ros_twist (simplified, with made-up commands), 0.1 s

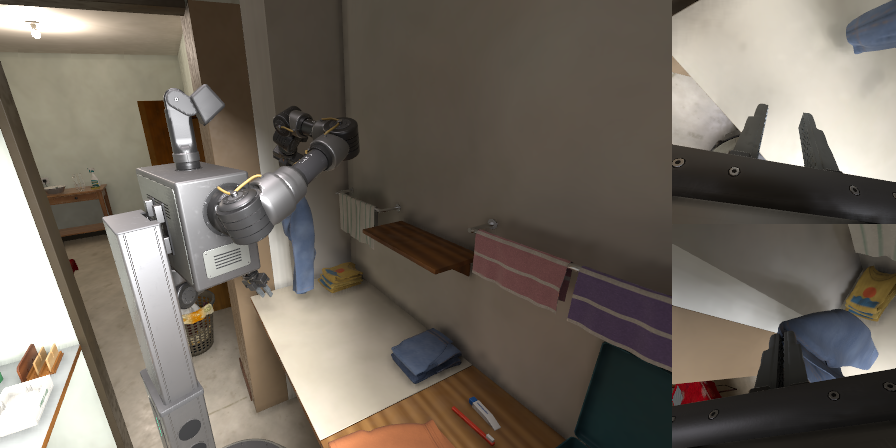R 505 199 653, 43 63 -64, 46 -77 -45, 3. L 386 312 82, 43 -4 -90, 41 -88 24, 35. Base. Camera -247 -925 874, 62 71 -33, 74 -67 -5

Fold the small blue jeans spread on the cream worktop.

right_twist: {linear: {x: 0.000, y: 0.000, z: 0.000}, angular: {x: 0.00, y: 0.00, z: 0.00}}
right_gripper: {position: 0.005}
left_twist: {linear: {x: 0.000, y: 0.000, z: 0.000}, angular: {x: 0.00, y: 0.00, z: 0.00}}
left_gripper: {position: 0.035}
cmd_vel: {linear: {x: 0.000, y: 0.000}, angular: {z: 0.00}}
